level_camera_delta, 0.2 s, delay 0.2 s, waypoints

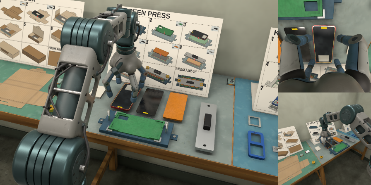R -38 599 820, 0 100 0, -46 0 89, 106, tips 0 -63 157, 62 0 157, 0 62 157, -62 0 157. Camera 647, 1 60 80, 100 -2 0

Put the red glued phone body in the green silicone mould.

R501519500500498500512t500495500i507500500m500507500r494500500
